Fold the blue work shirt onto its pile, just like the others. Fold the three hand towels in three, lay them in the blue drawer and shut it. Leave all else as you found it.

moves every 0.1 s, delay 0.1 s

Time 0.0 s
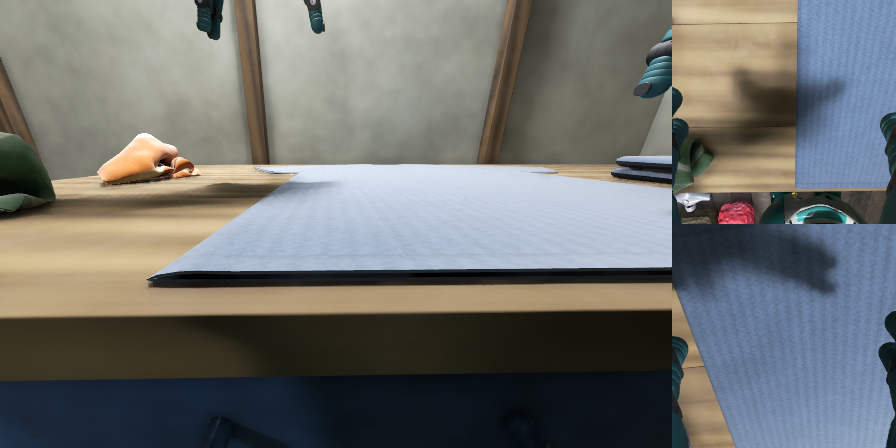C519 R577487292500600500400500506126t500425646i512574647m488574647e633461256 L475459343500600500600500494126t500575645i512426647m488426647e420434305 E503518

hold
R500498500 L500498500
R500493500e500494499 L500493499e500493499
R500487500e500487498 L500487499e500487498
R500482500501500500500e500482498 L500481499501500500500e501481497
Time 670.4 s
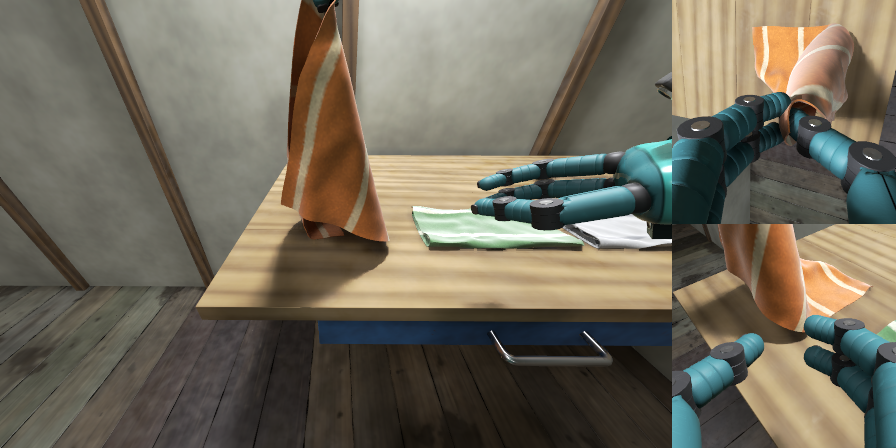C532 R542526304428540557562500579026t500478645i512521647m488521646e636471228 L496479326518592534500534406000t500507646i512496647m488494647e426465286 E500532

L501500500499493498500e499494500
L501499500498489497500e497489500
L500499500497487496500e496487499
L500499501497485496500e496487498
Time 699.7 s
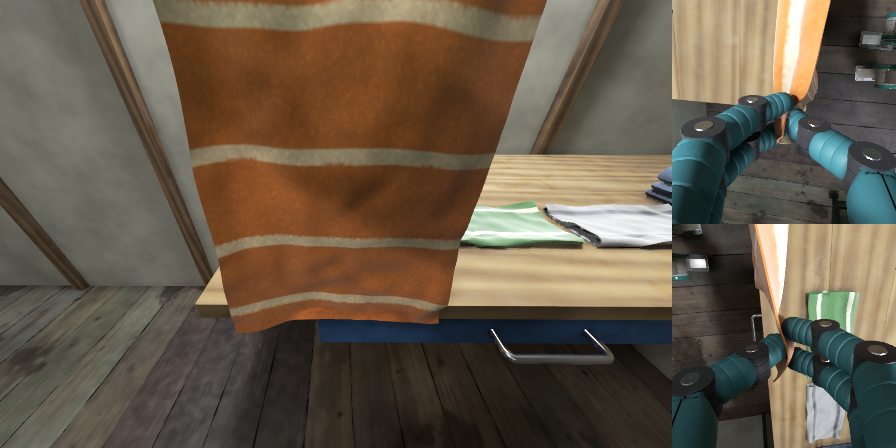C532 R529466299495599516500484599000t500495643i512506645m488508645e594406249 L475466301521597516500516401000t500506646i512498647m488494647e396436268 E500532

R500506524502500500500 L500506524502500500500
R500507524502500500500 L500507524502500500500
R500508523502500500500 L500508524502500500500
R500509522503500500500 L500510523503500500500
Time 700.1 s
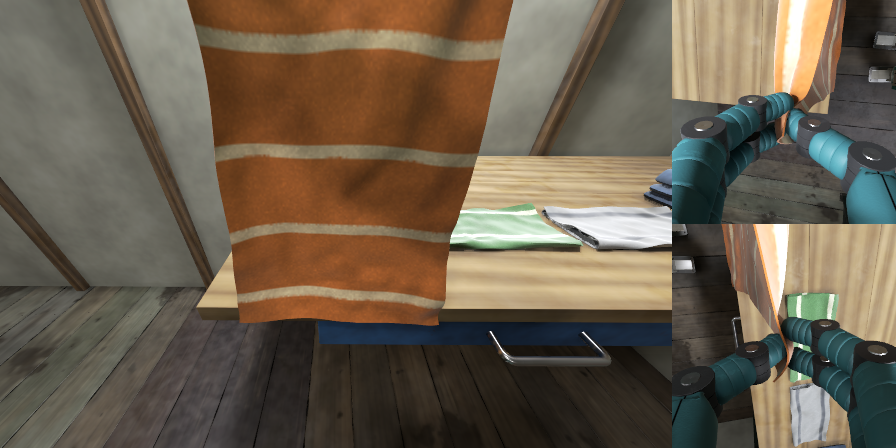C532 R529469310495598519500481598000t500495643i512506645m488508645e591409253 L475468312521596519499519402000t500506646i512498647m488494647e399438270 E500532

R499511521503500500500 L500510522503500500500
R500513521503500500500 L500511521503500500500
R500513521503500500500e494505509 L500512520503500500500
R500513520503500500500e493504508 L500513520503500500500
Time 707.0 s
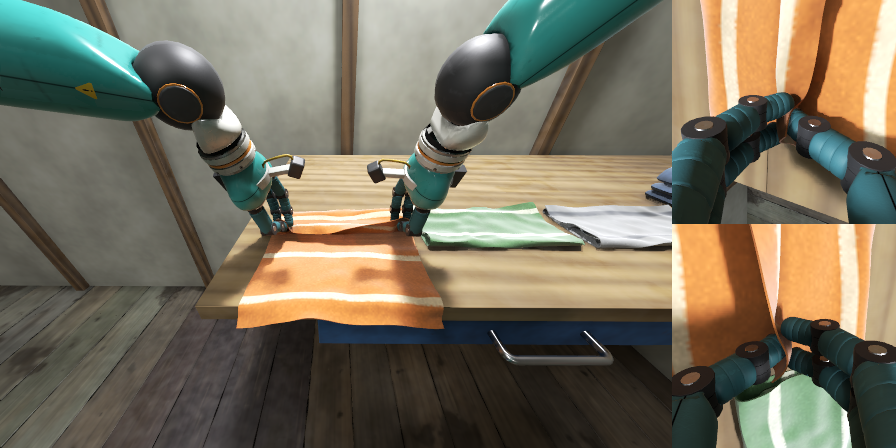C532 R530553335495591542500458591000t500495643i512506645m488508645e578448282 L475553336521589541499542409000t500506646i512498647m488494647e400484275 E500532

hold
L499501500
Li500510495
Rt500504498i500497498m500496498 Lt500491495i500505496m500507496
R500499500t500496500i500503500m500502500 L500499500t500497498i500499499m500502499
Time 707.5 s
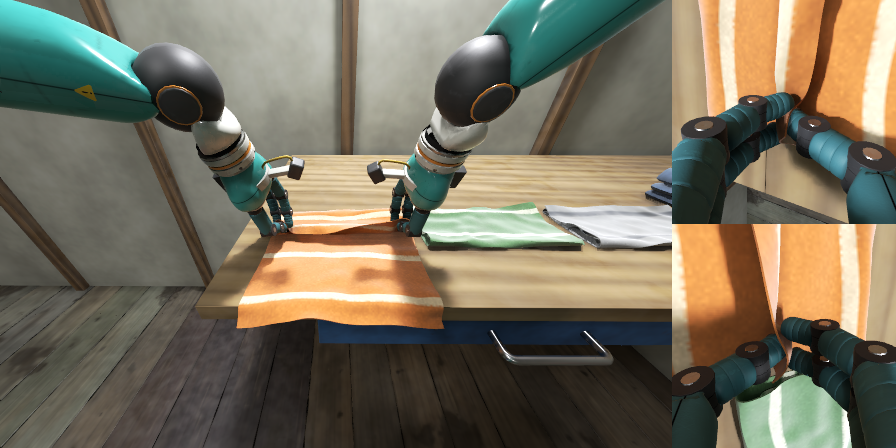C532 R530553335495591542500458591000t500495643i512506645m488508645e578448282 L475553336521589541499542409000t500506646i512498647m488494647e400484275 E500532

R500498499t500487502i500511501m500510501 L500497499t500511500i500486500m500490500
R500497498t500490503i500507502m500507502 L499496498t500504500i500494500m500498500
R500495498t500488502i500511501m500511501 L499496498t500512500i500486500m500489500
R501494497t500495501i500505501m500505501 L499495498t500504500i500496500m500497500
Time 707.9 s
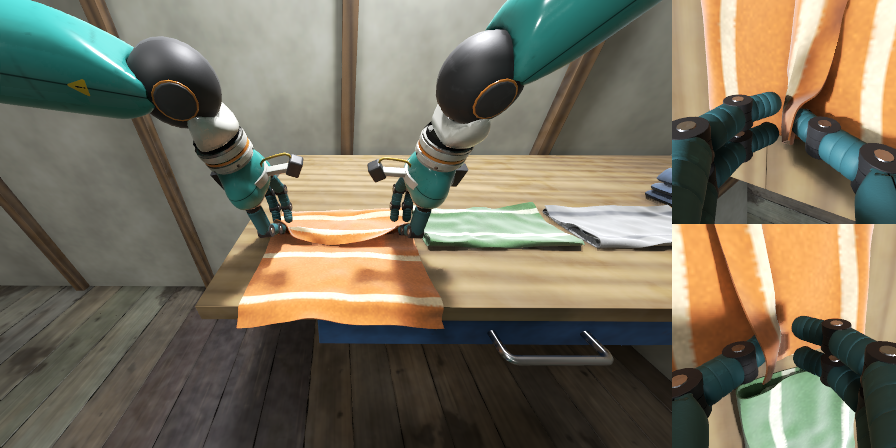C532 R530552335495591542500458591012t500485645i512514646m488514646e578447282 L475552335521589541499542409005t500512646i512490647m488489647e400483275 E500532

R501492496t500494500i500506500m500506500 L498492497t500509500i500490500m500490500
R501492496m500503500 L498491496t500506500
R500494498 L499494497
R500498499
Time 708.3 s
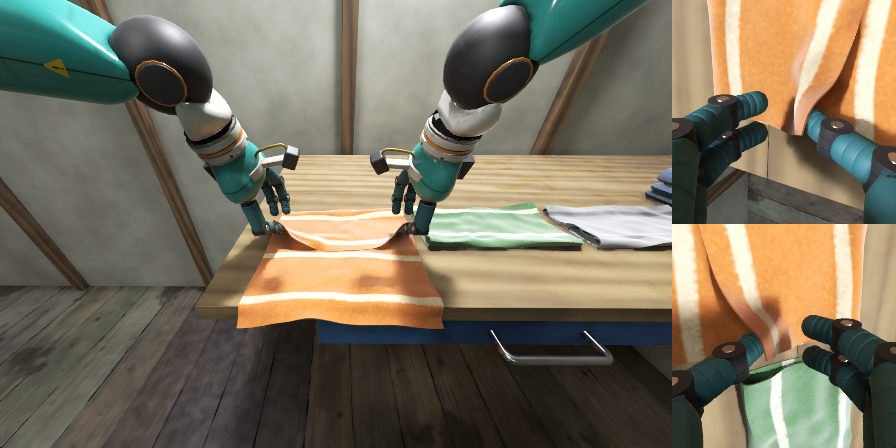C532 R530549333495591542500458591025t500478646i512520647m488520647e580445281 L474549334521589541499542409023t500521646i512480647m488480647e398481274 E500532

hold
hold
hold
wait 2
R500499500 L500499499
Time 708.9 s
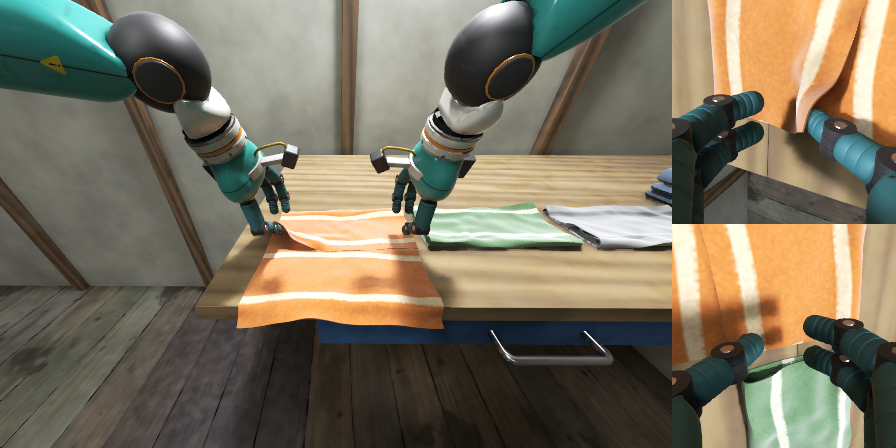C532 R530548333495591542500458591026t500478646i512521647m488521647e580445281 L474549334521589541499542409026t500522646i512479647m488479647e398481274 E500532

Re497497499
hold
R499500500
hold
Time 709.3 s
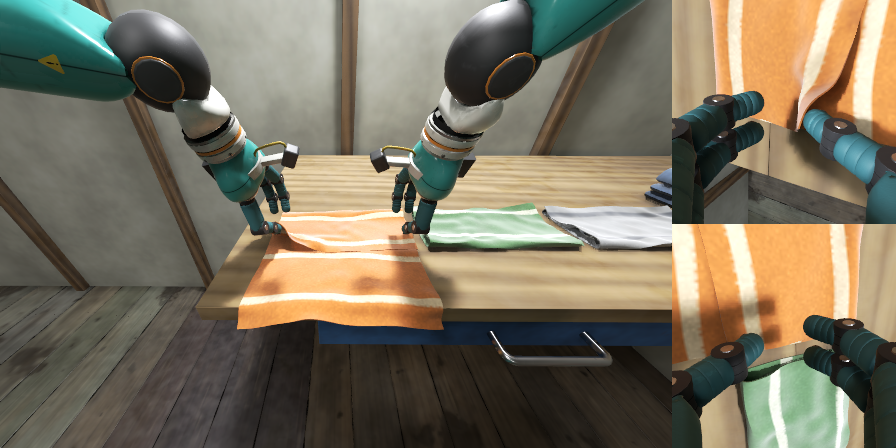C532 R530548333495591542500458591026t500478646i512521647m488521647e579444280 L474548334521589541499542409026t500522646i512479647m488479647e398481274 E500532

hold
hold
R500496491502499502500i500501500m500501500 L500495491502500498500
R500493482505497505500t500499500 L499491481505501497500t500501500i500499500m500499500
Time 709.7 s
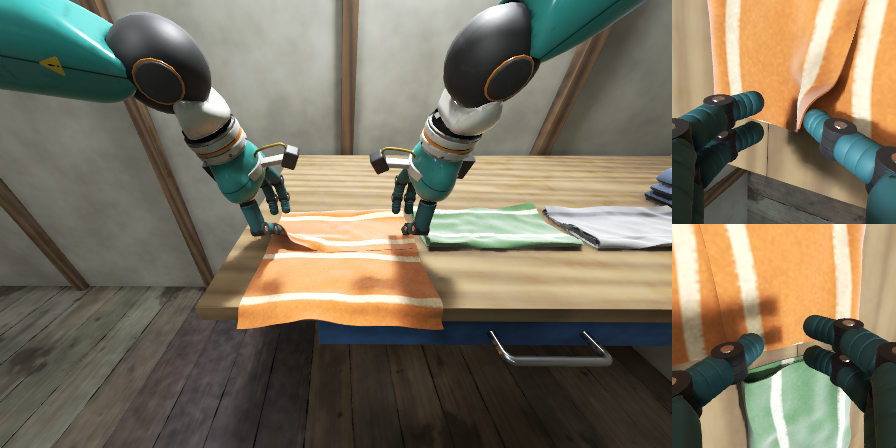C532 R530548333495590542500458591026t500478646i512521647m488521647e579444280 L474548333521589541499542409026t500522646i512479647m488479647e398481274 E500532

R500492474508496507500 L499491474508503496500
R501494470510495508500t500499500i500501500m500501500 L499493471510504494500t500502500
R501495473512494509500t500499500i500501500m500501500 L499496472512504494500i500499500m500499500
R501497476512494508500t500499500i500502500m500502500 L499497475512504494500i500499500m500499500
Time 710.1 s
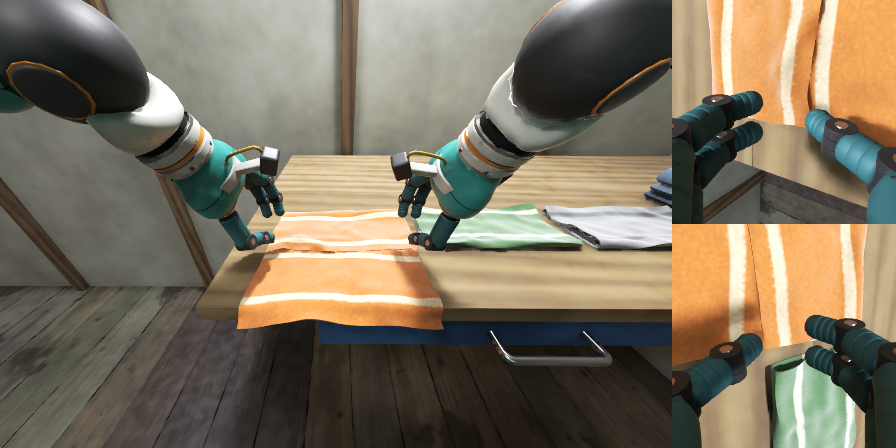C532 R530545322482583553500446584028t500477646i512522647m488522647e592446276 L474545322529581551499554416028t500523646i512478647m488478647e389482268 E500532

R501499477512494508500e531523487 L499498477512504494500i500499500
R500499479512493508500t500499500 L499499479512505495500t500501500i500499500m500499500
R500500483510494506500 L499501483509504496500i500499500
R501499487507496504500 L500500487507503496500
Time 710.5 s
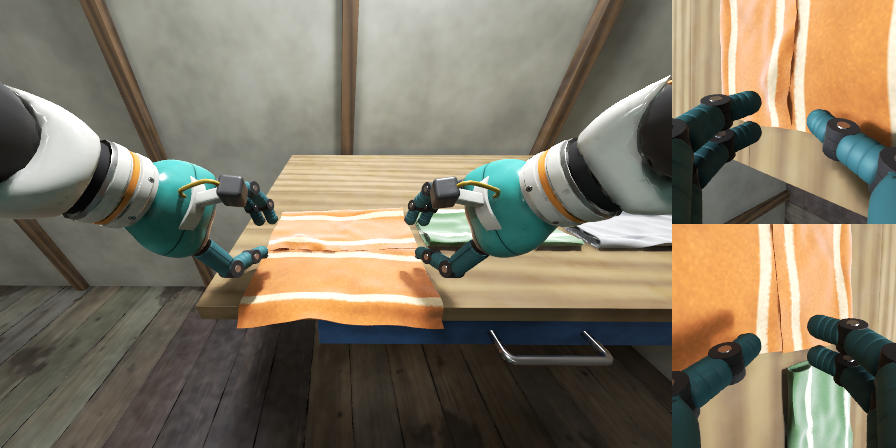C532 R530544312468570564499432573030t500476646i512524647m488523647e606456270 L473543312539568562498568427030t500524646i512477647m488477647e381488258 E500532

R500501489506497504500 L504501486505503496500e493528478
R500501489506497504500 L502500487505503497500e496551463
R500502486505497503500t500498500i500501500m500501500 L499501486506502498500t500501500i500499500m500498500e501566448
R500502482506498502500 L497502484506501498500e509569438
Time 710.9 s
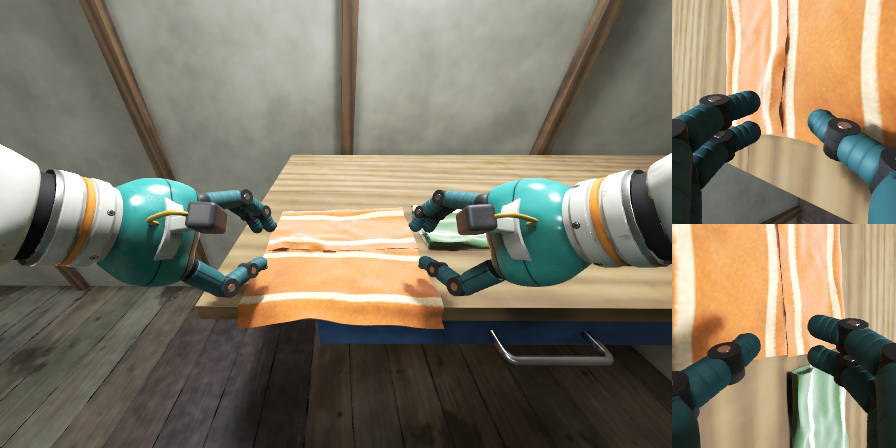C532 R530544307461562568500426567031t500475646i512524647m488524647e612463266 L474543307545560566499574433031t500525646i512476647m488477647e377501247 E500532

R500504480506498502500t500499500 L496504482506501498500t500501500i500499500e518565433
R501505479506498502500 L497505481506502498500e523555434
R501508475507497502500t500499500i500502500m500502500 L498509475507502498500t500502500i500498500m500499500e530548426
R500514469508497502500 L498515468508502498500e535538415
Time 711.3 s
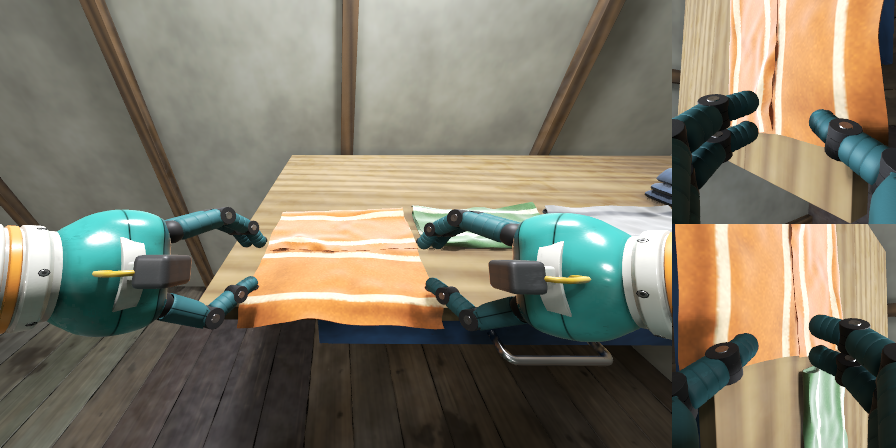C532 R530545298457554572500420560033t500474646i512525647m488525647e616470262 L473545298549553569500580439034t500526646i512475647m488475647e383527219 E500532

R499518468509497503500t500497500i500503500m500503500 L498519467509503498500t500503500i500497500m500497500e530521419
R500524478509497503500 L499526477508502499500e521508440
R500530490508497502500t500497500i500503500m500503500 L500532490507501499500t500503500i500497500m500497500e514503464
R499528498506497501500 L501529500505501499500e509502484
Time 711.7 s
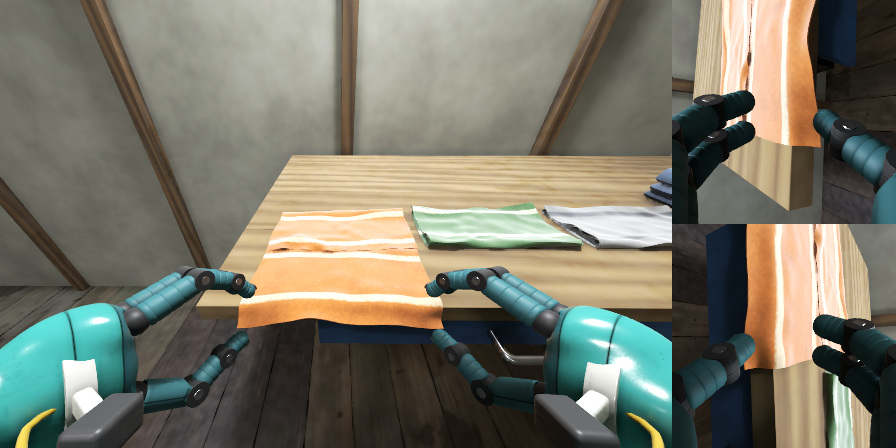C532 R529554287452543577501413549039t500471646i512527647m488527647e618486258 L472554287553543573500586449039t500529646i512473647m488472647e395538188 E500532

R499522501504498501500 L501523504503501500500t500501500e506502496
R499511501 L501512503e503502500
R500504500 L501504500e501501500
hold
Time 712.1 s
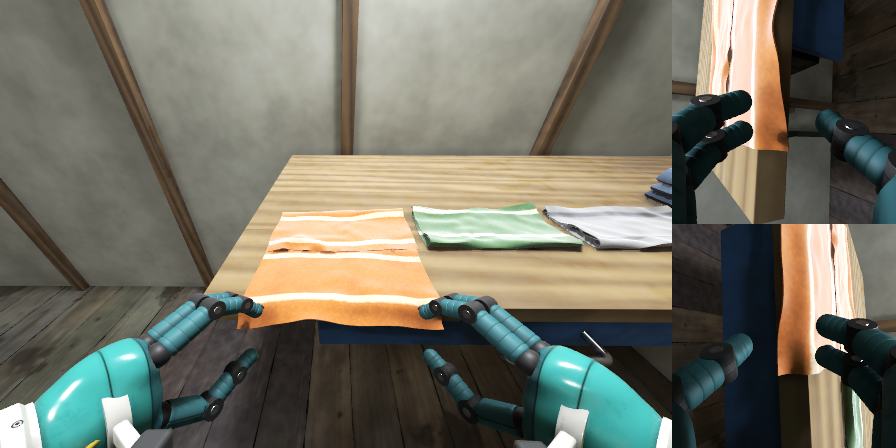C532 R529562287450538578501410544042t500470646i512529647m488529647e616494256 L473562288554540575500588453042t500530646i512471647m488471647e398539183 E500532

hold
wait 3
L500499500
hold
hold
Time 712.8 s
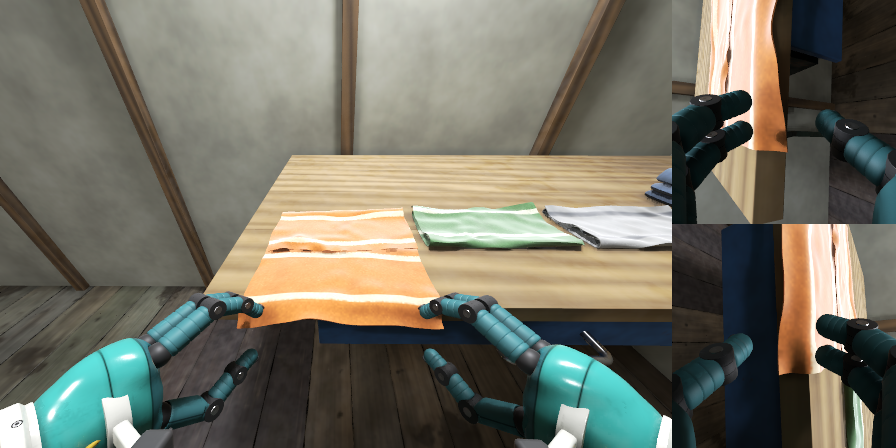C532 R529562287450538578501410544042t500470646i512529647m488529647e616494256 L473562288554540574500588453042t500530646i512471647m488471647e398539183 E500532

R500500501 L500500501
R500501504 L499501504
R500501509501501499500 L499502508
R499501514 L499502513
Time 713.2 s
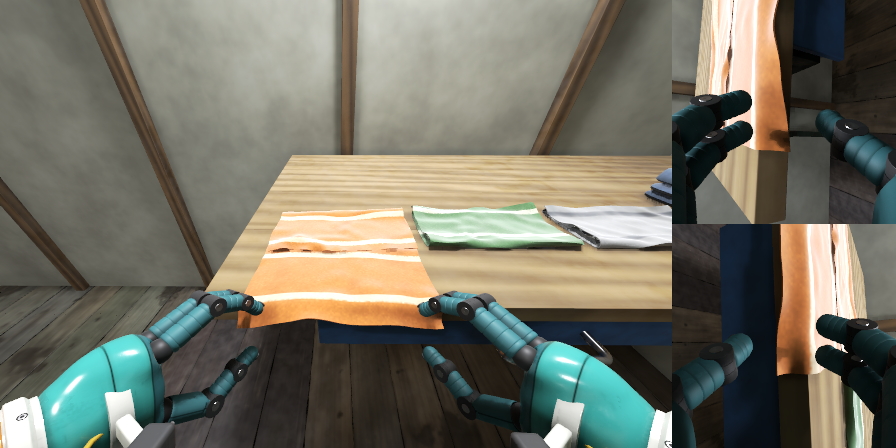C532 R529562288450538578501410544042t500470646i512529647m488529647e616494256 L473562289554540574500588453042t500530646i512471647m488471647e398539184 E500532

R500501517t500501500i500499500m500499500e496495507 L500500517t500499500i500501500m500501500
R500499515e497493506 L500498515500499500500
R500496511t500505500i500495500m500495500e499493503 L500495511t500496500i500505500m500505500
R500489504t500503499i500498499m500498499e502491501 L500490503t500497499i500502499m500503499
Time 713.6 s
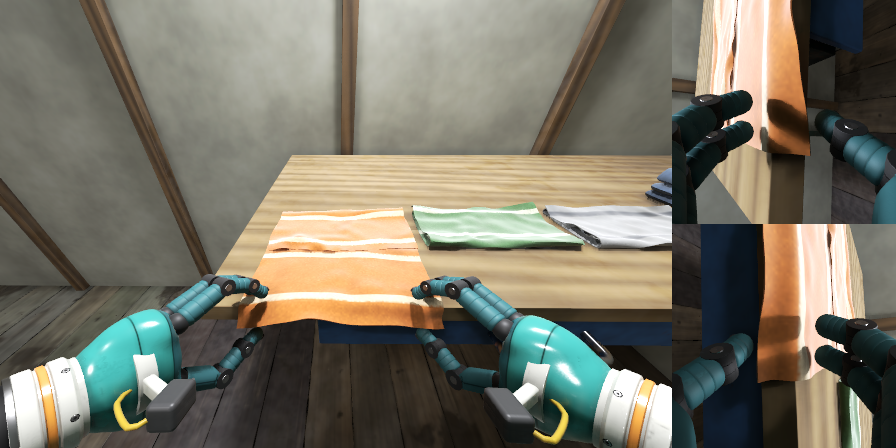C532 R529562295451538578500410544040t500471646i512528647m488528647e615492258 L472562295553540575500588453041t500529646i512472647m488472647e398540190 E500532

R500485497t500507498i500495499m500495499e504490500 L500486497t500493499i500505499m500506499
R500484496t500501500i500499500m500499500e504490500 L500484496t500499500i500501500m500501500
R500484498t500505499i500496499m500496499e504490500 L500483498t500496499i500504499m500504499
R500487499t500501501i500498501m500498501e503491500 L500486500t500499500i500502500m500502500
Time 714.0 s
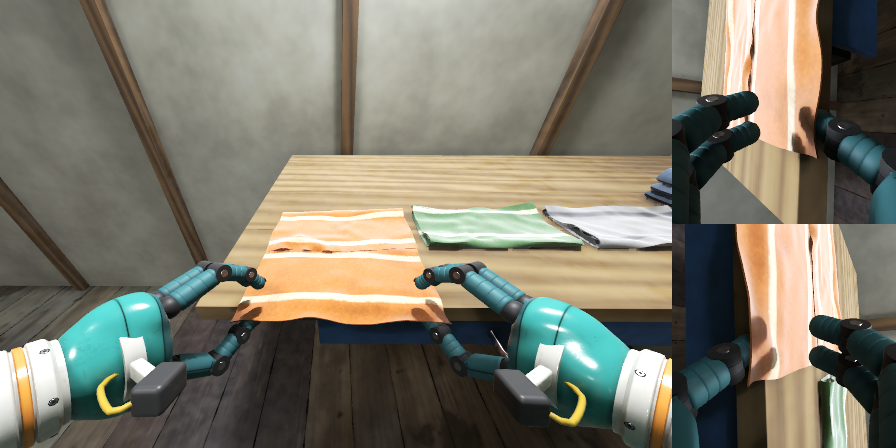C532 R529555294451538578500410544032t500476645i512525646m488525646e616488259 L472556295553540575500588453032t500525645i512475646m488476647e398540191 E500532

R500490500t500503500i500498500m500498500 L500490501t500497500
R500495501t500507498i500494499m500494499 Lt500493498i500505499m500505499
Rt500499500i500499500m500499500 Lt500499500i500501500m500501500
Rt500498501 L500500500t500495499i500504499m500505499
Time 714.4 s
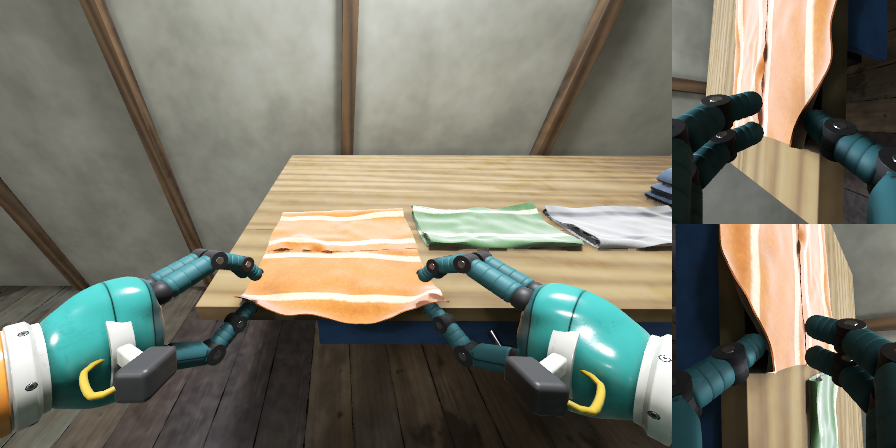C532 R529552294451538578500410544023t500481644i512521646m488521646e617485259 L472552295553540575500588453024t500520644i512479646m488480646e397540192 E500532

Lt500504502i500499501m500498501
hold
Lt500504501i500498501
Rt500502500i500499500m500499500 Lt500499500i500501500m500501500
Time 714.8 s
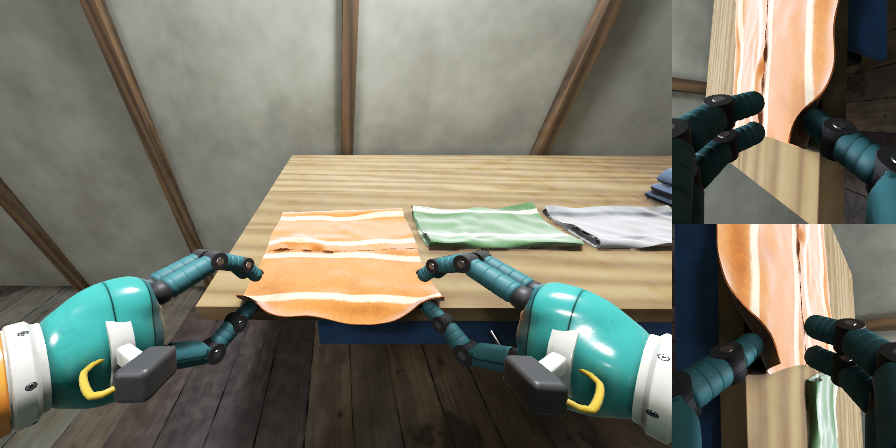C532 R529552295451538578500410544027t500477646i512522646m488521646e617485259 L472552295553540575500588453027t500523646i512479646m488479647e397540192 E500532

R500501500t500503499 L500501500
R499503500t500501500 L501503500t500499500i500501500m500501500
R499504500t500505500i500495500m500496500 L501504499t500495500i500504500m500505500
R499504499t500506500i500494500m500494500 L501504499i500506500
R499504498t500505500i500494500m500490500 L501505498t500495500i500506500m500505500
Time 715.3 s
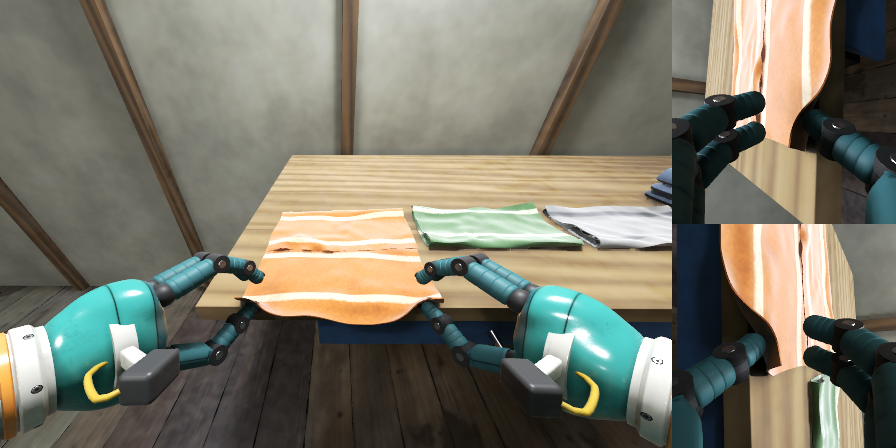C532 R529553295451538578500410544023t500479645i512520646m488520646e616486259 L473553295553540575500588453023t500521645i512480646m488481647e398540192 E500532

R500504498t500505500i500495500m500496500 L500505498t500495500m500505500
R500503499t500505500i500495500m500495500 L500503499t500495500i500504500m500505500
R500502499i500495500m500495500 L500501499t500495500i500504500m500505500
Rt500505500i500495500 Lt500495500i500504500m500505500
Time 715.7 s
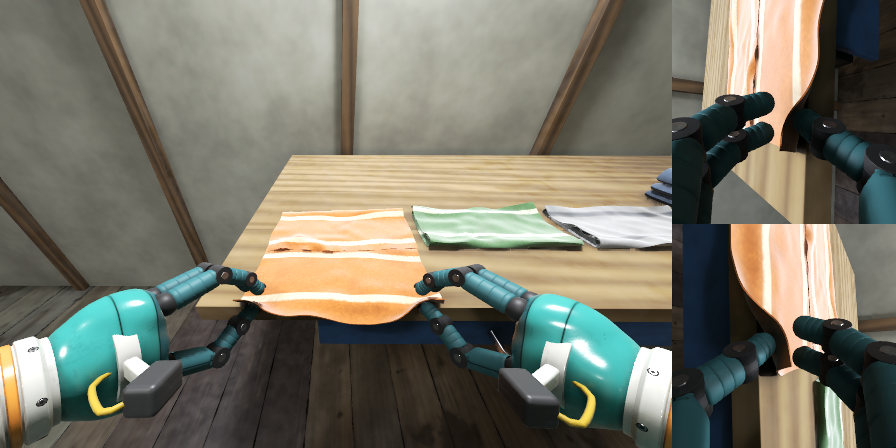C532 R528554294451538578500410544011t500485645i512514647m488513646e616487259 L473555294553540575500588453012t500515645i512486646m488486647e398540191 E500532

Rt500505500i500495500m500495500 L500500500t500495500i500505500m500505500
Rt500505500i500495500m500495500 Lt500495500i500505500m500505500
Rt500505500i500495500m500495500 Lt500495500i500505500m500505500
Rt500505500i500495500m500495500 Lt500495500i500505500m500505500
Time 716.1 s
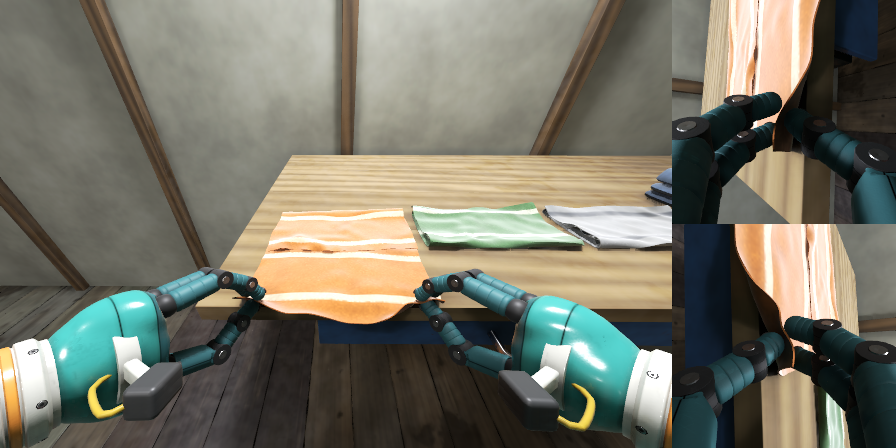C532 R528555294451538578500410544000t500492645i512508647m488507647e616488259 L473555294553540575500588453000t500508645i512491647m488492647e398540191 E500532

Rt500506500i500494500m500494500 Lt500495500i500505500m500506500
Rt500503499i500495499m500495499 Lt500494499i500506499m500507499
Rt500509496i500493497m500492497 Lt500497499i500505499m500504499
Rt500515493i500488495m500487494 Lt500491496i500507497m500508496
Rt500518491i500486493m500485493 Lt500486493i500511495m500512494
Ri500487494 Lt500483491i500513494m500514493
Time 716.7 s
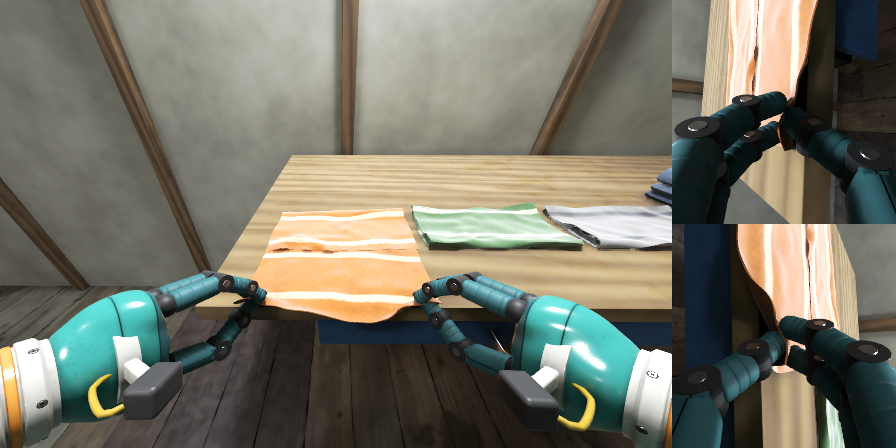C532 R528555294451538578500410544000t500494647i512504647m488506648e616488259 L473555294553540575500588453000t500506647i512494648m488495648e398540191 E500532

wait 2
Lt500484492
hold
R500494502497500500500 L500494502498500500500
R500486506493500500500 L499485504495501500500
R500477511489500500500e504461505 L499475509491501500500
R501471516486500500500e503449505 L500469514488500500500
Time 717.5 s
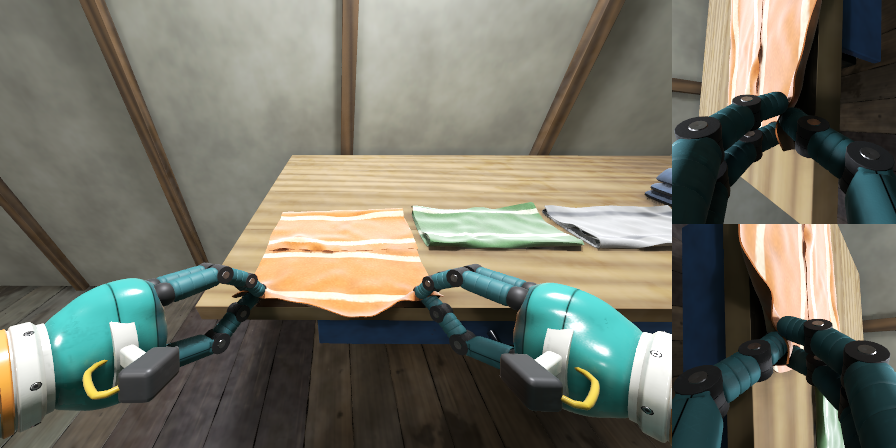C532 R528552295451542576500412548000t500494646i512504647m488506648e617483259 L473552295553542573500587450000t500506646i512494648m488495648e397540194 E500532

R501469521484500500500e501443503 L500468520486499500500
R501471524483500499500e497444502 L500471525484499501500
R502474528482500499500e491445502 L500474529483500501500
R502478532481500499500e483445505 L500478531482499501500
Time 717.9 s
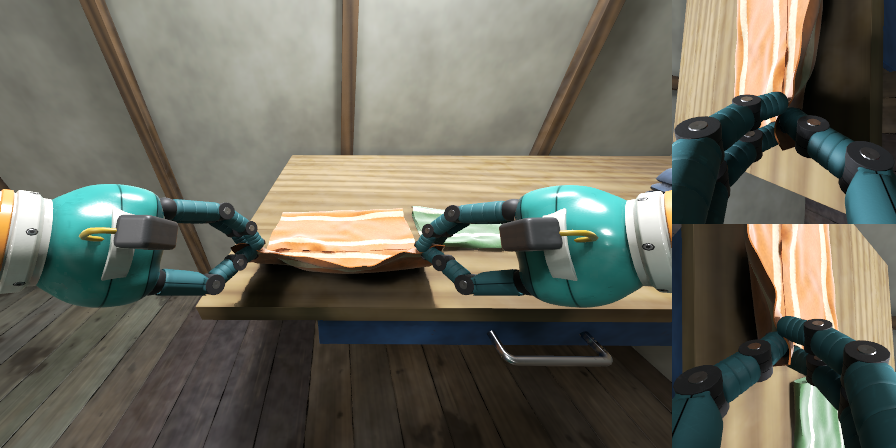C532 R529540303451558565500425567000t500494646i512504647m488506648e617460261 L473539303553557563500574433000t500506646i512494648m488495648e395538217 E500532

R501482535482501500500e472446509 L500482534482499501500
R500487536482501500500e458447515 L500488537482500501500
R500493538482501499500 L500493538482500502500
R500500539482501499500 L500501537482499502500
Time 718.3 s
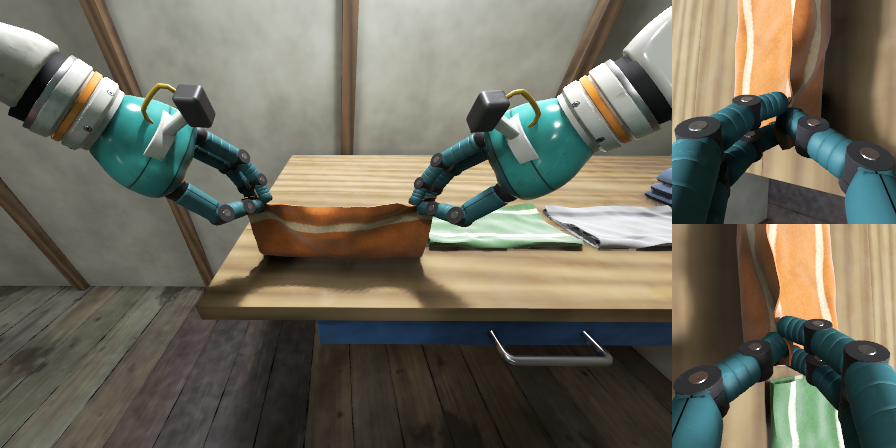C532 R530532317451573547500446584000t500495646i512504647m488506648e605437264 L473531318551573546499554416000t500506646i512494648m488495648e399528244 E500532

R500499535486500500500e441478518 L500502533486499501500e518480532
R500504526489500499500e464498514 L499506525489500501500e516486522
R502508520490500499500e479510513 L500507521491500501500
R502514520490501499500e482518515 L501512522491499501500
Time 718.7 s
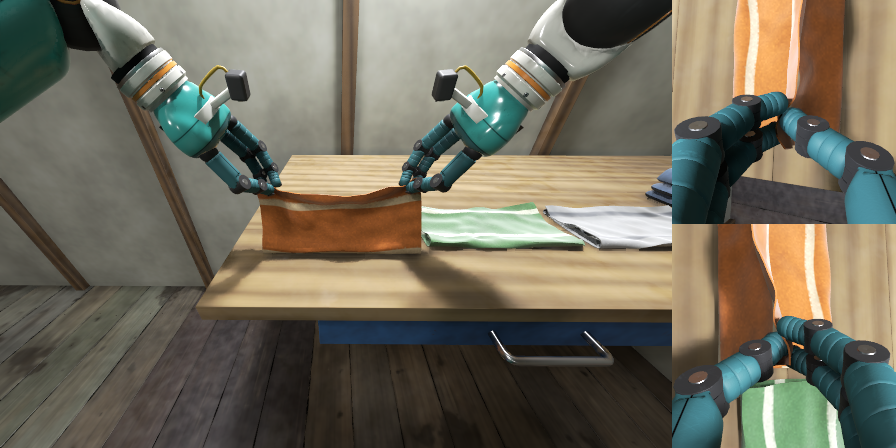C532 R530532332452582530500466594000t500495646i512504647m488506648e582427272 L473532331549582528499533406000t500506646i512494648m488495648e407519260 E500532

R501519525490501499500e480526517 L501518526491499501500
R500525526489500499500e478536519 L500525526490500501500
R501530524489500499500e480544519 L500530523489500502500
R501529519492500499500e486543514 L500529518491499502500
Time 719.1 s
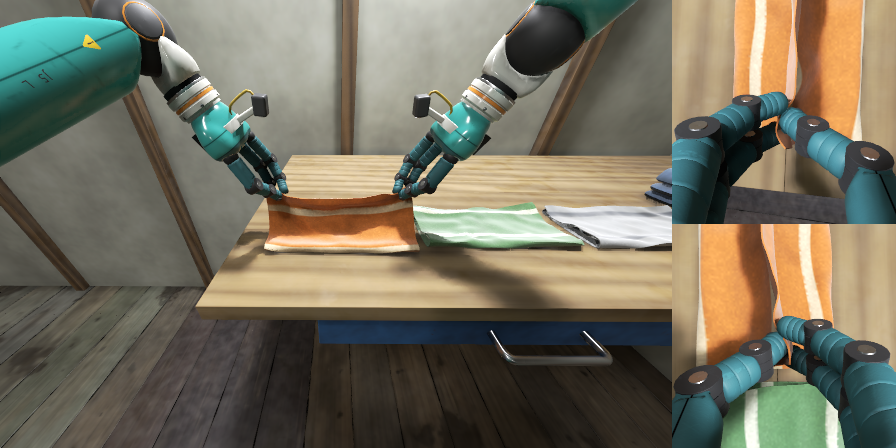C532 R531541342453587516500482598000t500495646i512504647m488506648e573439280 L473541342548586515499518402000t500506646i512494648m488495648e415513268 E500532

R501523511495500499500e492532508 L500523511495499502500
R501514505 L499514505
R501507501 L499507501
R500502500
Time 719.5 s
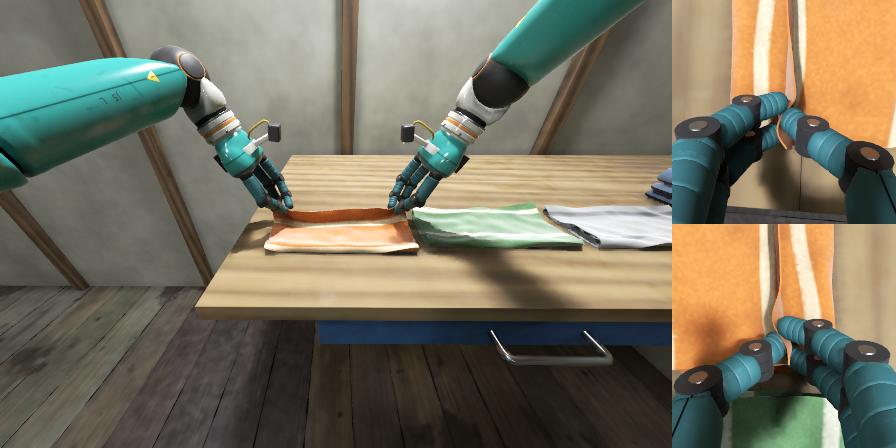C532 R531551347454589508500491600000t500495646i512504647m488506648e569453285 L473550347546588507499509400000t500506646i512494648m488495648e421510273 E500532

R500500500500501500500 L500501500
hold
hold
hold
